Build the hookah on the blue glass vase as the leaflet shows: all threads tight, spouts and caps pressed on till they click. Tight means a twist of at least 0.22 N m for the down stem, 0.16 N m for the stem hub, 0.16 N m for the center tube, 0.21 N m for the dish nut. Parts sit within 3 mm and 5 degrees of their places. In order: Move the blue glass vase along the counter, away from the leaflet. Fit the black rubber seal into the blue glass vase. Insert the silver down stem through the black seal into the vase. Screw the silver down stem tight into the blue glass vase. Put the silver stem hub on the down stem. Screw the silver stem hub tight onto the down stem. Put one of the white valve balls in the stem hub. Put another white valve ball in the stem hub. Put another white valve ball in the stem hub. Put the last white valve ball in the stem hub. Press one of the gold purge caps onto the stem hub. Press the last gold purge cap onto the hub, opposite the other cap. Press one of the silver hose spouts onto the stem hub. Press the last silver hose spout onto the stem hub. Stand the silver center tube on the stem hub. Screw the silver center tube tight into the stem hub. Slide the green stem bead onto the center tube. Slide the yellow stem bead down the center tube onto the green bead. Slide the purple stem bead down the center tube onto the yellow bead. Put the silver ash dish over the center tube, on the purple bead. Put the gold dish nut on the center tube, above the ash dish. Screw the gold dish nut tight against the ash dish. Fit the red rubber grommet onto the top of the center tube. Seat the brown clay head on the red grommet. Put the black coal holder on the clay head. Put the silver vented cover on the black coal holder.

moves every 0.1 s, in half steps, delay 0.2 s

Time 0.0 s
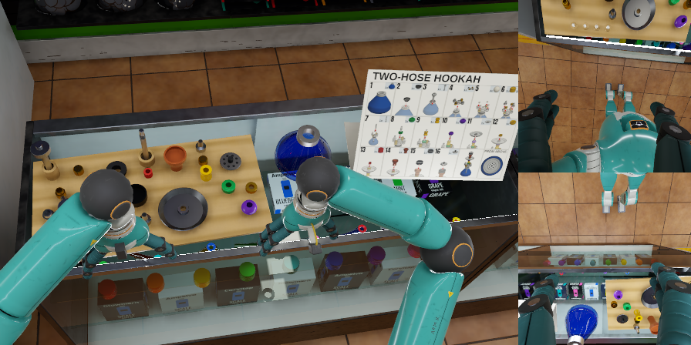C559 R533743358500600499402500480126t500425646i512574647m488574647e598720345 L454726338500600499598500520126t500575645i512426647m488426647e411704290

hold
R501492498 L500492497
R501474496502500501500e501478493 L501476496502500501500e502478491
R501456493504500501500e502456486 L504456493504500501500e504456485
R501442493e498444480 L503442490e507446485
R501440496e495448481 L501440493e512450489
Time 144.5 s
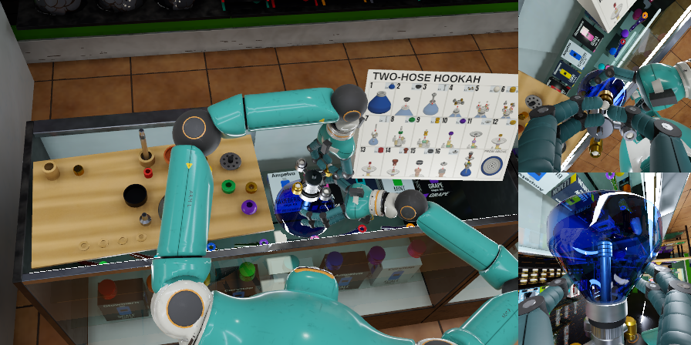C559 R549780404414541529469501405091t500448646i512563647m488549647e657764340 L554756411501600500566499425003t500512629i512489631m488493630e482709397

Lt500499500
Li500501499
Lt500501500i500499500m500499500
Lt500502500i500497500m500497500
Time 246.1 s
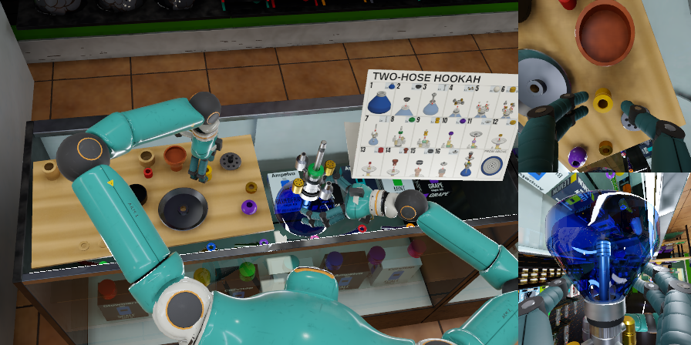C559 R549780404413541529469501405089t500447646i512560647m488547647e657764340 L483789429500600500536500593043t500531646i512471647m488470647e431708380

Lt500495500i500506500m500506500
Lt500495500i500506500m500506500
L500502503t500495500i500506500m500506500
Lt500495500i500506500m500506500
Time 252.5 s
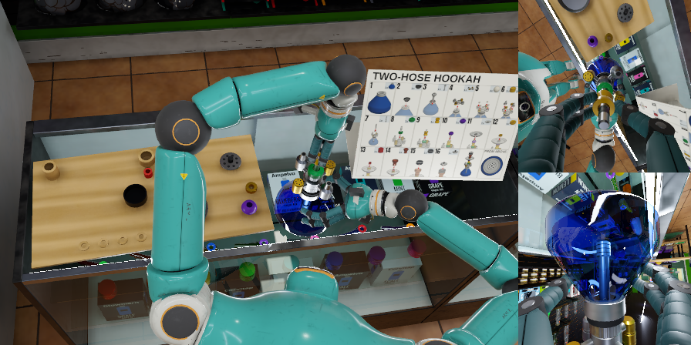C559 R549780404413541529469501405088t500448646i512560647m488546647e657764340 L546734406499600499536501593022t500521646i512482647m488482647e478681379

L499524502t500493498i500506498m500506498
L500512503t500498499i500502499m500502499
L500504503t500501500i500499500m500499500
Lt500502500i500498500m500498500
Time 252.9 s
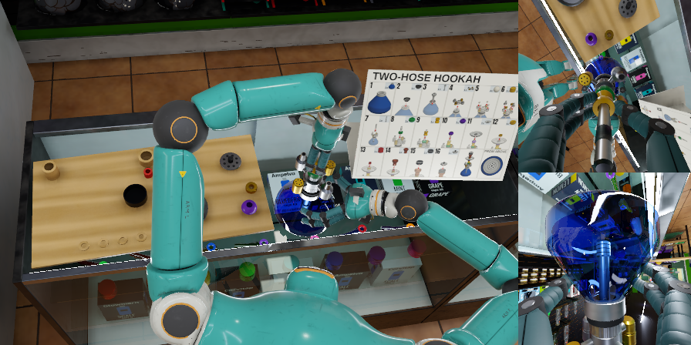C559 R549780404413541529469501405088t500448646i512560647m488546647e657764340 L546741406499600499536501593022t500521646i512482647m488482647e477684381

Lt500503500i500496500m500496500
Lt500504500i500496500m500495500
Lt500506500i500492500m500492500
Lt500504500i500494500m500494500
Lm500497500
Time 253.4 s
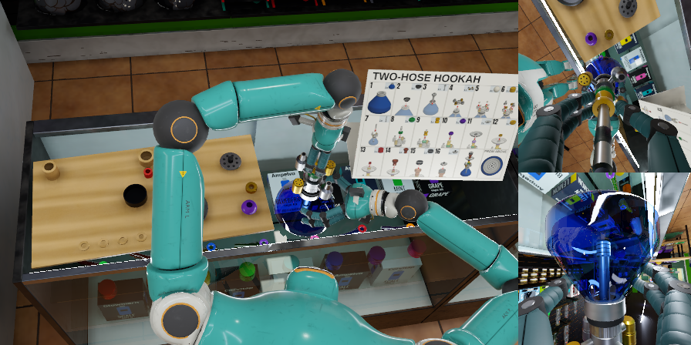C559 R549780404413541529469501405088t500448646i512560647m488546647e657764340 L546742406499600499536501593029t500524646i512478647m488478647e477684382

hold
L499498502
hold
hold
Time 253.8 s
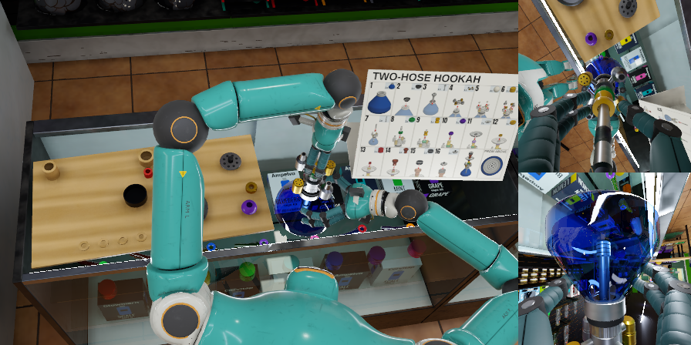C559 R549780404413541529469501405088t500448646i512560647m488546647e657764340 L546741406499600499536501593038t500528646i512473647m488473647e477684382

hold
L494482501t500508500i500493500m500492500
L483468502500502500500t500509500i500491500m500491500
L453486500500506500500
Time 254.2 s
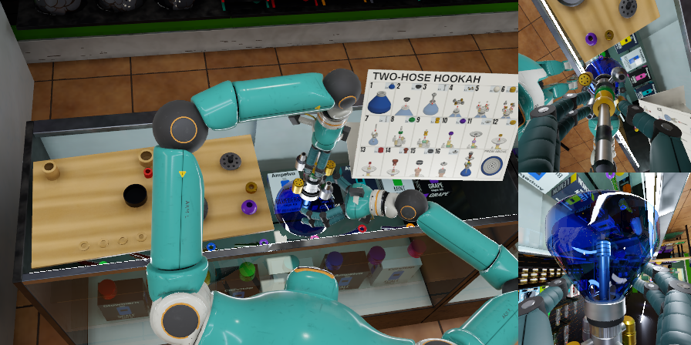C559 R549780404413541529469501405088t500448646i512560647m488546647e657764340 L546741406499600499536501593039t500529646i512472647m488473647e476684381

L422518500500510500500e422502490
L405538502500514500500t500502500
L403546500501516498500
L406556500498516499500
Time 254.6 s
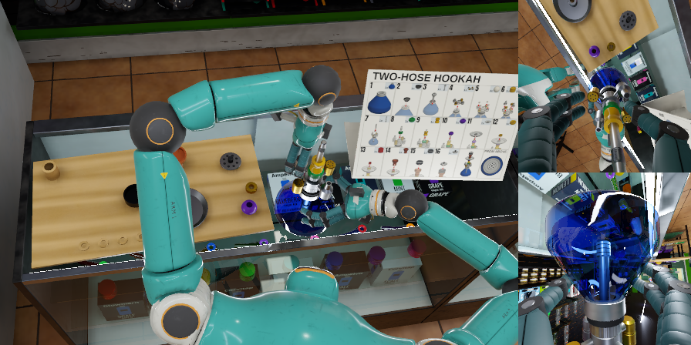C559 R549780404413541529469501405088t500448646i512560647m488546647e657764340 L534740405499600500541500591055t500537646i512464647m488464647e467683380

L413560501498514499500
L438566500500508500500
L465568502500504500500
L485568503e488520508
